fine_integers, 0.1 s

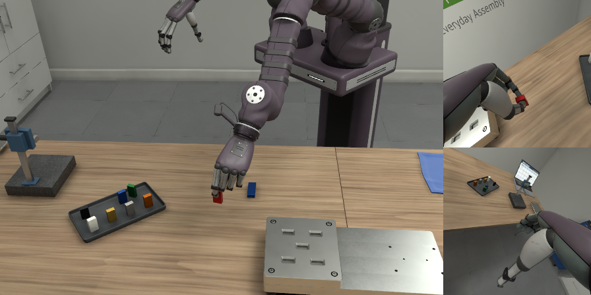R 519 -194 286, 0 0 -100, 100 0 0, 114, tips 15 -24 137, 21 109 141, 4 109 141, -13 110 136, -28 111 118. L 820 366 131, 22 -17 -96, -84 -54 -10, 0, tips 15 -31 139, 15 -52 140, 7 -38 65, -9 -36 58, -23 -36 52. Camera 1356 1116 849, -50 -68 -54, -78 62 -5
51946,-19450,28557,-22212,-22203,37,11420,1512,-2439,13741,2103,10923,14063,396,10948,14054,-1254,11001,13594,-2807,11109,11814,82032,36632,13129,26854,-14952,4319,0,1487,-3082,13915,1529,-5226,14041,710,-3798,6527,-888,-3611,5782,-2261,-3593,5183

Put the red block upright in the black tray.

51955,-19445,28580,-22220,-22204,26,11420,1511,-2436,13742,2106,10920,14064,394,10946,14055,-1255,10998,13595,-2808,11107,11815,84070,29754,12737,26234,-15829,4265,0,1608,-4539,13460,1737,-3736,13420,709,-3809,6533,-885,-3536,5743,-2260,-3597,5177
